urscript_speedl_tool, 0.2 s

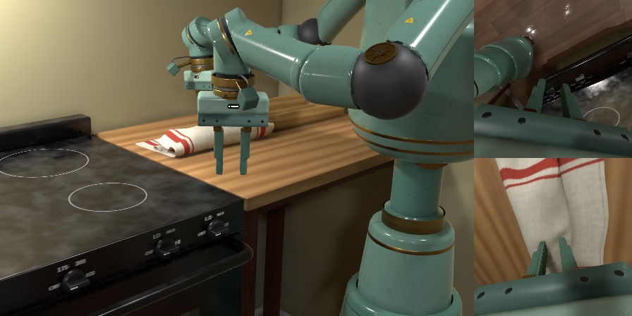R -66 407 1559, 10 99 -11, -67 14 73, 22. L -1 335 972, 0 100 0, -100 0 -4, 28. Base. Camera 472, 1 31 95, 100 -2 0

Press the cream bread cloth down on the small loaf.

speedl(in_tool([0.001, 0.015, 0.001, 0.00, 0.00, 0.00]), a=5) # right
rq_move(205) # right
speedl(in_tool([0.000, 0.000, 0.000, 0.00, 0.00, 0.00]), a=5) # left
rq_move(190) # left
set_base([0.000, 0.000, 0.00])
